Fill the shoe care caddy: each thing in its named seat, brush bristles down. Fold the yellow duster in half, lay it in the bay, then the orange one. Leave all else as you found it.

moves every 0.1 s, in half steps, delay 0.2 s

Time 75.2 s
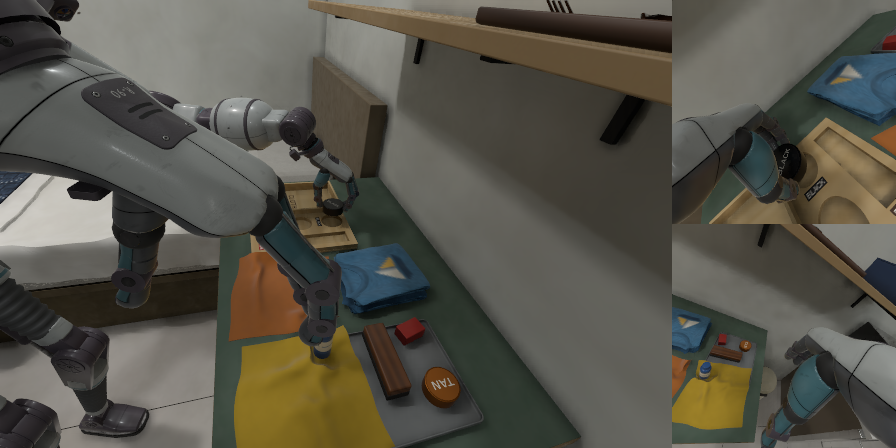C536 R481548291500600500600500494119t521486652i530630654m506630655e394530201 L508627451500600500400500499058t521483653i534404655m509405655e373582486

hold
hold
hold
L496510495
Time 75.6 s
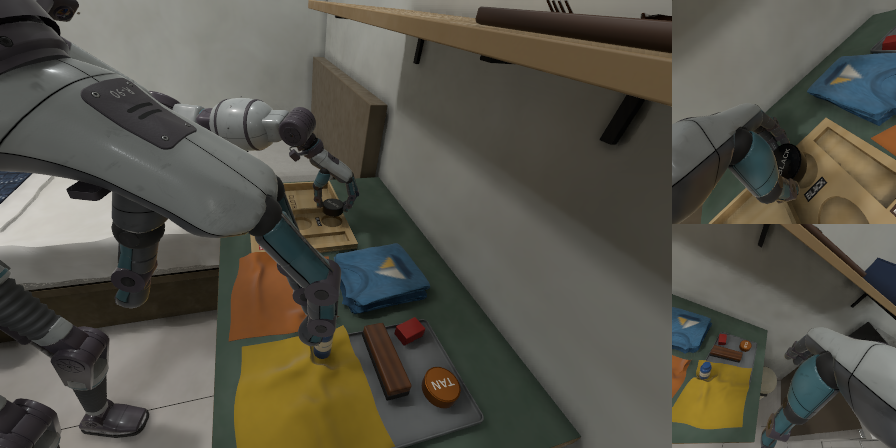C536 R481548291500600500600500494119t521486652i530630654m506630655e394530201 L508627451500600500400500500058t521483653i534404655m509405655e373582485

L493522490
L491530486
L494528488
L499522494
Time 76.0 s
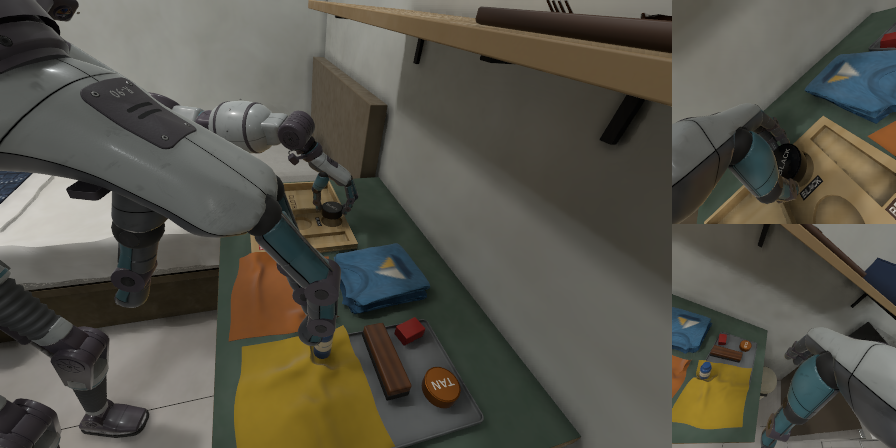C536 R481548291500600500600500494119t521486652i530630654m506630655e394530201 L507631449500600500400500499058t521483653i534404655m509405655e372584484

L504516501
L508512503t502487499i498506499m500506498
L508512503
L504512501
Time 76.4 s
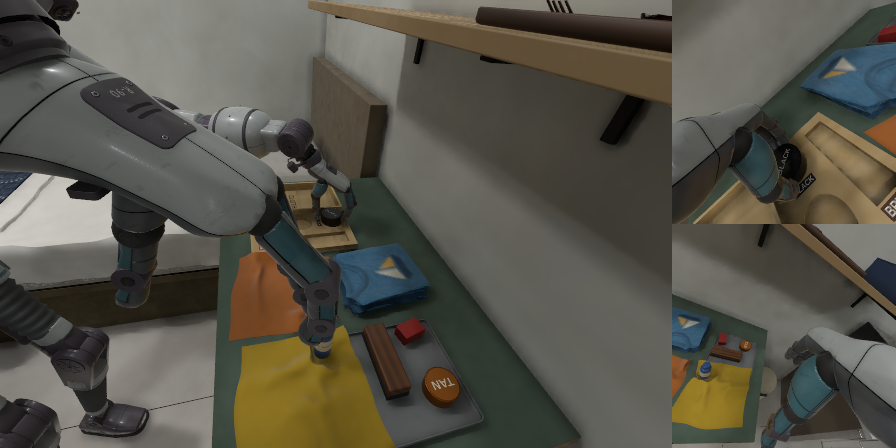C536 R481548291500600500600500494119t521486652i530630654m506630655e394530201 L508634448500600500400500500058t521483653i534404655m509405655e372585483

L500510500
L498510499
L499508502
L499508502
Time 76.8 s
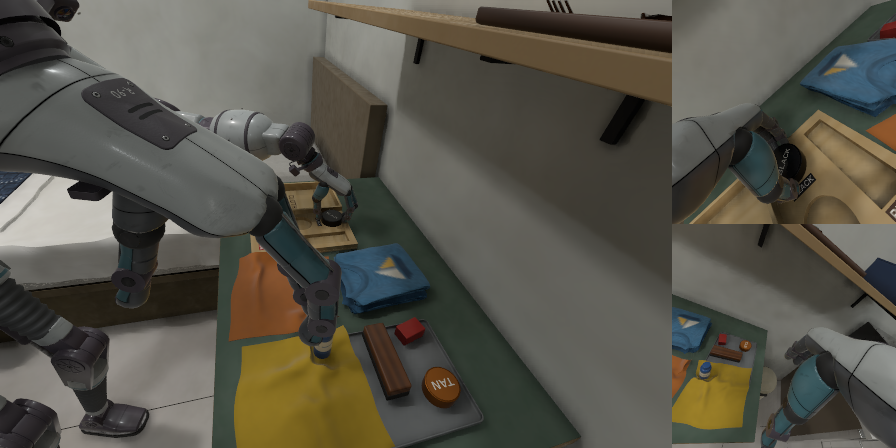C536 R481548291500600500600500494119t521486652i530630654m506630655e394530201 L508636449500600500400500500058t522483653i533404654m509406654e372586482

hold
L500508500
hold
Lt500491499i499505500m500504499
Lt500497500i500502500m500501500
Lt500501500i500499500m500499500
L497506500
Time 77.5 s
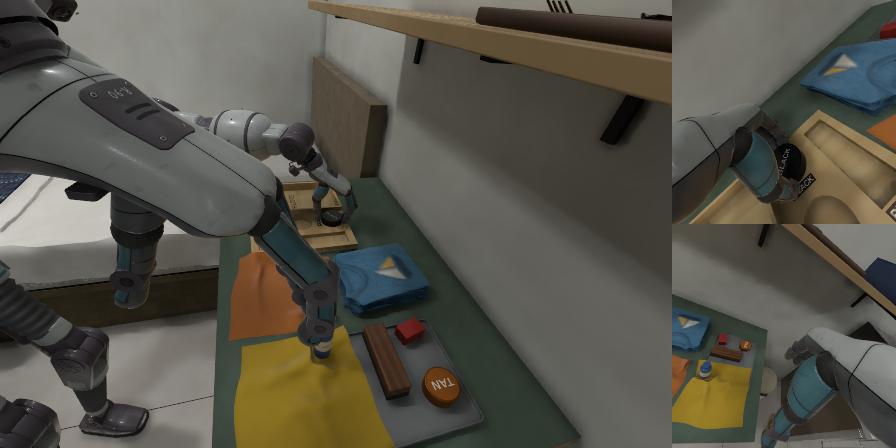C536 R481548291500600500600500494119t521486652i530630654m506630655e394530201 L508637449500600500400500500058t522484653i533404654m509406654e372586482

Lt500501500i500499500m500499500
L500504500t500501500i500498500m500499500
L500496500t500503500i500496500m500497500
L500474500t500507500i500491500m500491500e507486510
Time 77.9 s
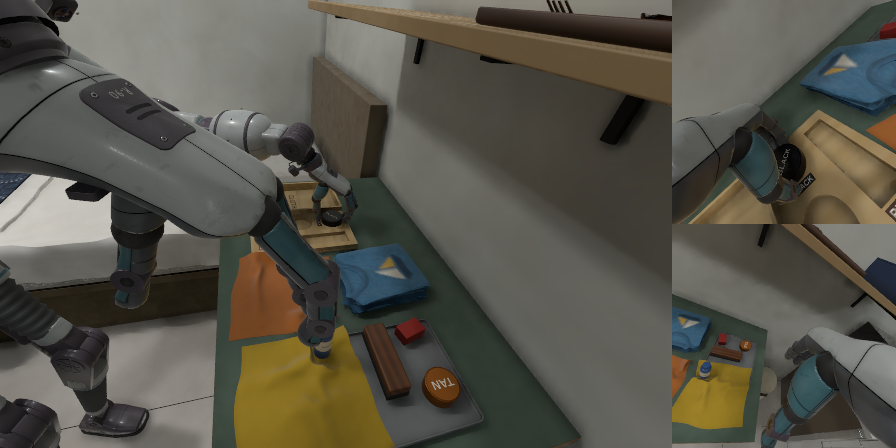C536 R481548291500600500600500494119t521486652i530630654m506630655e394530201 L508637449500600500400500500061t522485653i533403654m509404654e372586482

L502448497t500507500i500490500m500490500
L508422476500498500500t500504500i500494500
L510416450i500498500
L520440412502494501500t500499500
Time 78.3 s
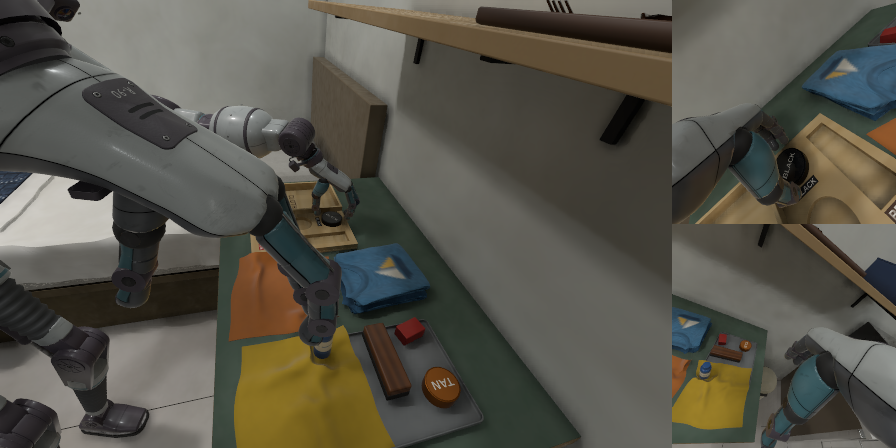C536 R481548291500600500600500494119t521486652i530630654m506630655e394530201 L509630448500600500400500499077t522491653i534394654m509395654e374583484

L527478385502492501500
L531502367500492503500
L534502367500492500500
L532500369500490500500
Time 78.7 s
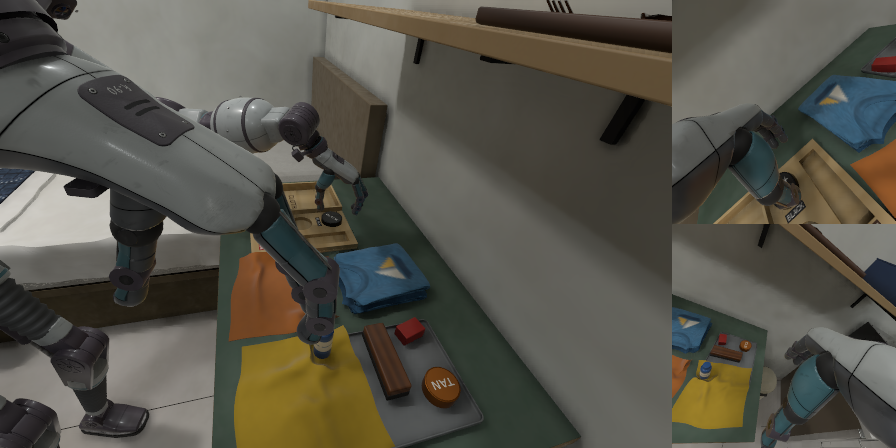C536 R481548291500600500600500494119t521486652i530630654m506630655e394530201 L513620429500600500400500495078t522491653i534393654m509393654e385587473

L530502369500490500500
L530500369501492498500e559516406
L530502369501492498500e557510405
L531502370500492500500e555506401
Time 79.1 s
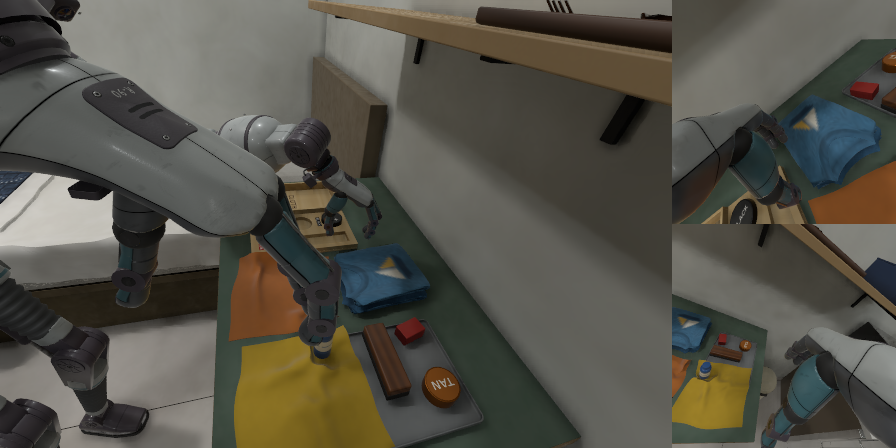C536 R481548291500600500600500494119t521486652i530630654m506630655e394530201 L519620402499600500401499488078t522491653i534393654m509393654e398593453

L531502370500492500500e553504394
L530502369501492498500e551498393
L530502369501492498500e547492392
L530502369501490498500e545486391
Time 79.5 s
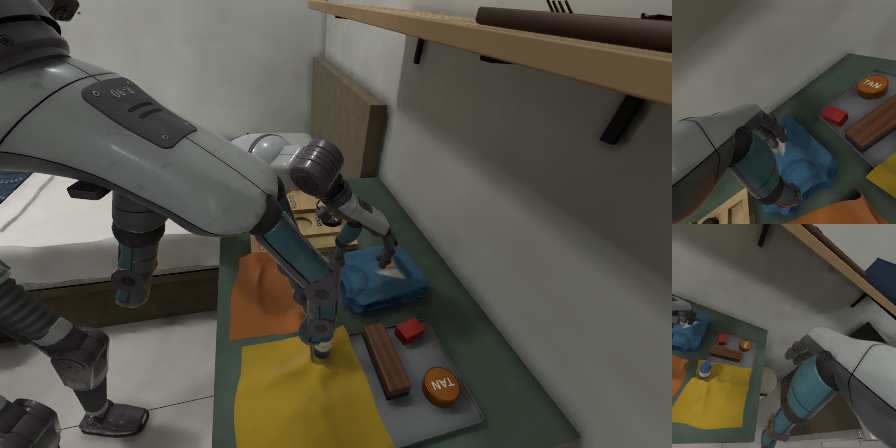C536 R481548291500600500600500494119t521486652i530630654m506630655e394530201 L526620375499600500402499482078t522491653i534393654m509393654e409593432

L530502372501490498500
L527502375501492498500
L526502387500494500500
L519514419498496499500
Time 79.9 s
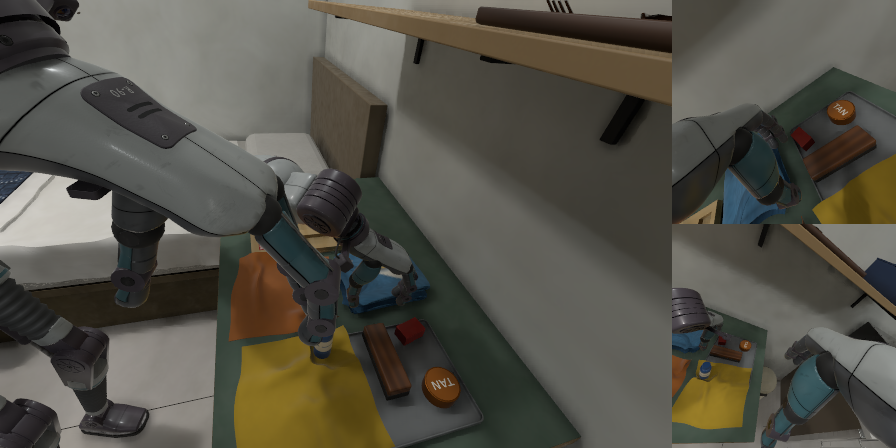C536 R481548291500600500600500494119t521486652i530630654m506630655e394530201 L532620348499600501403499475078t522491653i534393654m509393654e418589409

L511526456500496497500
L503524487
L500508497
L500502503
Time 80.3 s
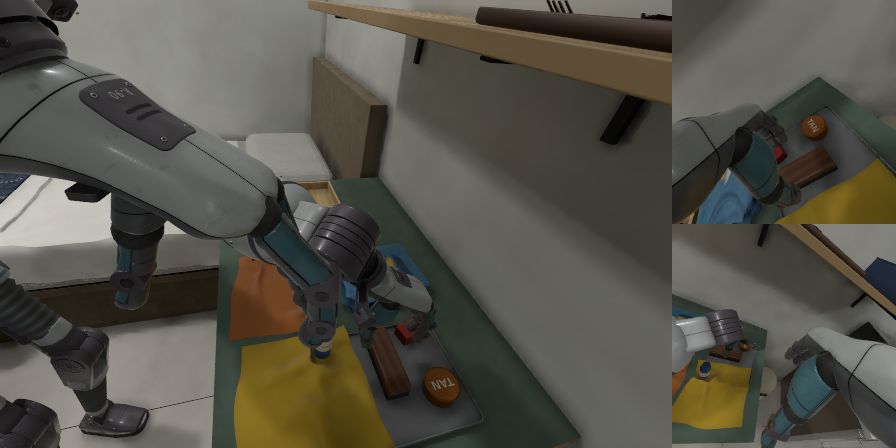C536 R481548291500600500600500494119t521486652i530630654m506630655e394530201 L536623333499600501404500472078t522491653i534393654m509393654e421587397

hold
hold
hold
L502520504500502500500t500498500i500502500m500502500
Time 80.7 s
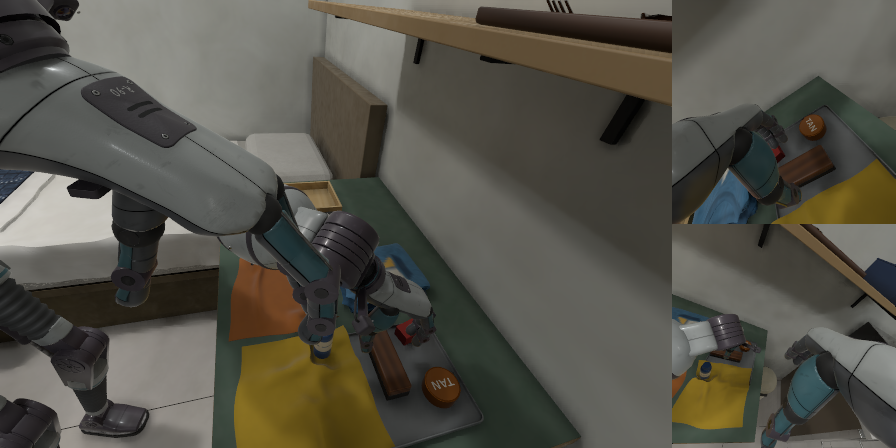C536 R481548291500600500600500494119t521486652i530630654m506630655e394530201 L536624333500600501404500472078t522491653i534393654m509393654e421587398

L505538506500504500500t500495500i500506500m500505500
L502548507
L502540501t499496500i500505500m500505500
L500536500t499499500i500501500m500501500e496504502
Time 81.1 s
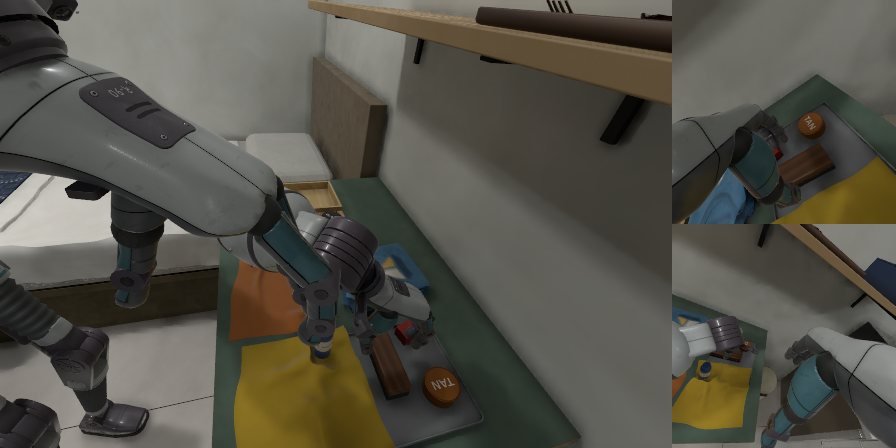C536 R481548291500600500600500494119t521486652i530630654m506630655e394530201 L536629334500600501403500474071t522488653i533397654m509396654e420588398

L500530500t500495500i500502500m500502500
L500518503t500498500i500501500
Lt500498500i500502500m500502500
L500500500i500500501m500501500
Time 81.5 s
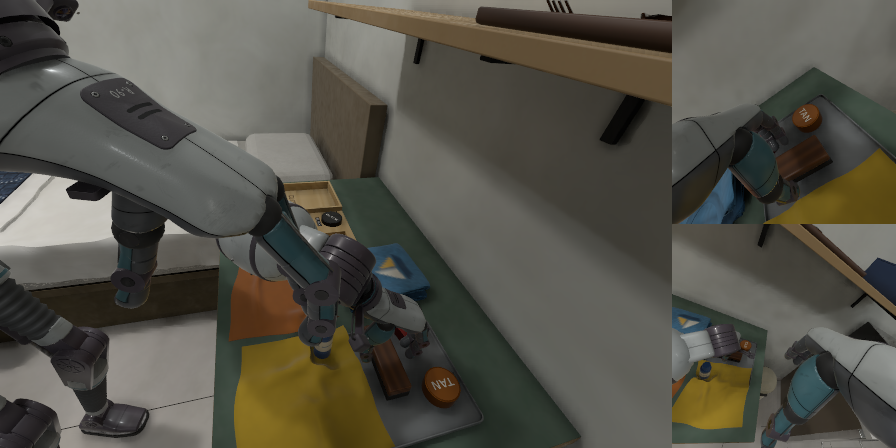C536 R481548291500600500600500494119t521486652i530630654m506630655e394530201 L537636334500600501403500474064t521484653i533400654m509399654e419589398

Li501500500
Lt500499500i500502500m500502500
Lt500496500i500506500m500505500
L500502500t500492500i500508500m500508500
Lt500490500i500510500m500510500
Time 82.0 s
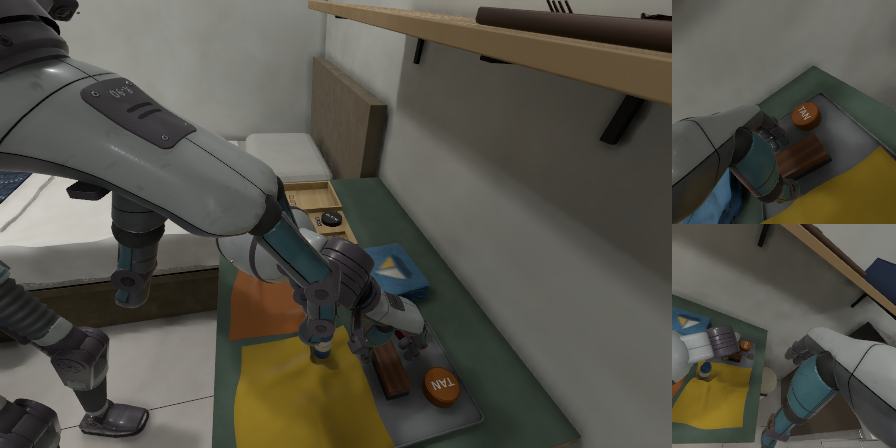C536 R481548291500600500600500494119t521486652i530630654m506630655e394530201 L536636334500600501403500474060t521482653i534403655m509403654e419589398

Lt500489500i500511500m500511500
Lt500503500i500511500m500511500
Lt500500499i500501500m500500499
Lt501493499i499500499m500500499
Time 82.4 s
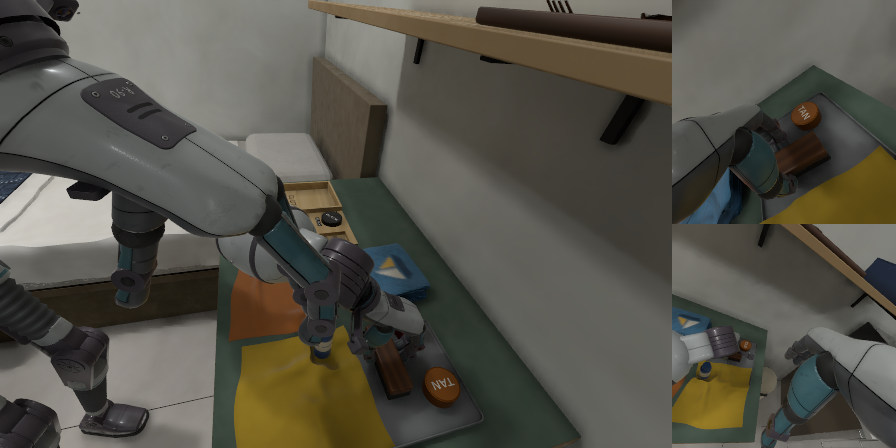C536 R481548291500600500600500494119t521486652i530630654m506630655e394530201 L536637334500600501403500474042t521475654i534413655m509412655e419589398

L500496500t501485498i499500499m500499499
L501466498t501486498i499503499m500503499
L499436504500502500500t500488498i500507499m500506499
L491420531500516500500i500508498m500507498
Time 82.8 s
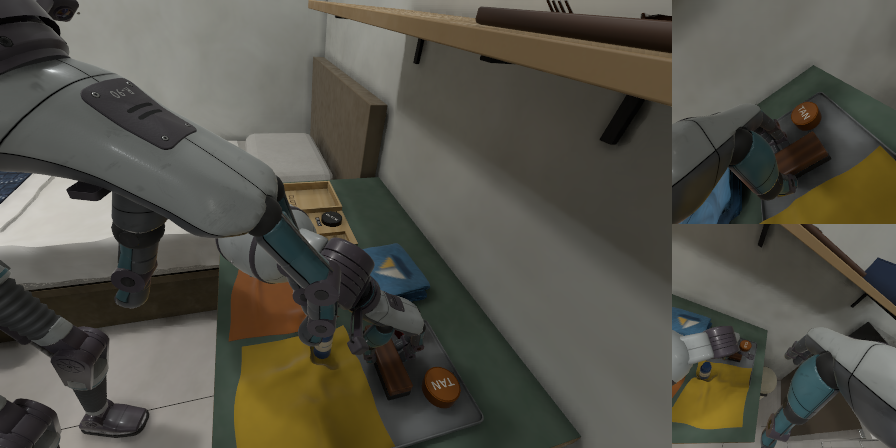C536 R481548291500600500600500494119t521486652i530630654m506630655e394530201 L536636334500600501403500474041t522473653i533412655m509412654e419589398

L479430564499532502500e494504594
L467456596499544502500e480512628
L463480610499552502500e468510641
L461500616499556502500e459506642
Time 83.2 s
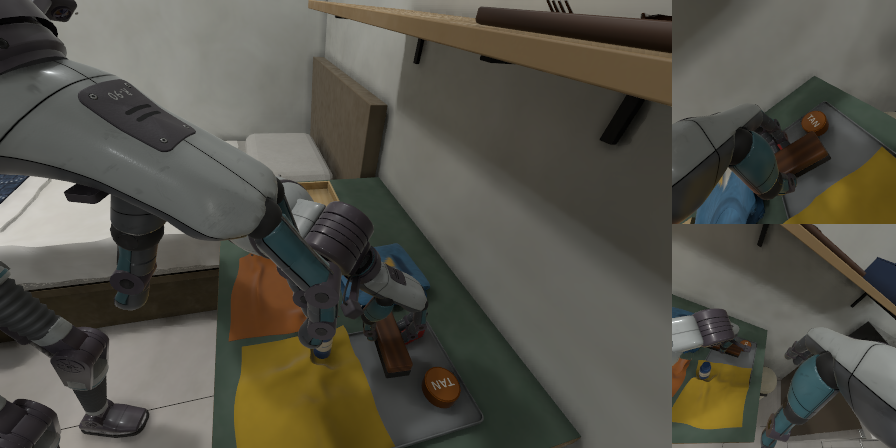C536 R481548291500600500600500494119t521486652i530630654m506630655e394530200 L534621342501600501401501488040t521474653i534413654m510413654e418590414

L463498615498556503500e459492640
L461500614498556503500
L463498615498556503500
L461500616498556503500
